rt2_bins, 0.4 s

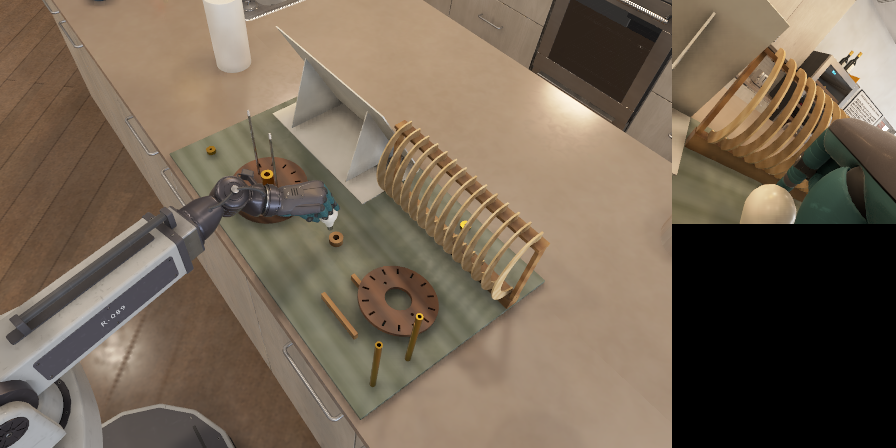R 717 71 1047, 47 -19 -86, 80 -33 51, 18, tips 15 17 122, 16 67 123, 7 32 71, -8 28 65, -17 30 57. Base. Camera 335 -505 1918, 35 49 -80, 82 -58 0

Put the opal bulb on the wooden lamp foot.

0 115 144 146 128 128 128 248 128 128 128 128 128 128 128 128 128 128 128 128 128 128 128 128 128 128
